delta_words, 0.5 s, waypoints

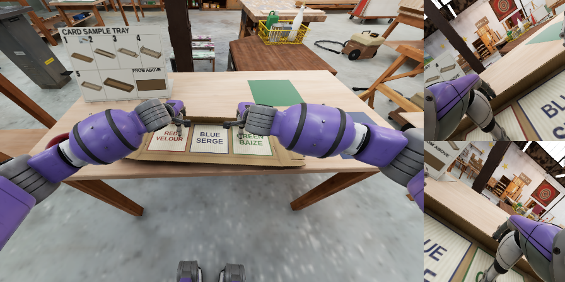R 114 404 414, 1 96 27, 5 -27 96, 68, tips 15 -15 122, 23 68 126, 4 69 126, -14 68 121. L -124 403 425, 2 96 26, -5 27 -96, 74, tips 15 12 123, 21 -77 126, 4 -78 126, -12 -77 122. Base. Camera 1273, 0 78 62, 100 0 0

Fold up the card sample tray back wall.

R down 8 near 2 tipaway 1 close 15t500505502i499488496m500497500r501495498 L down 8 tipaway 1 close 12t502496501i501509500m499510501r498509502 B500500500
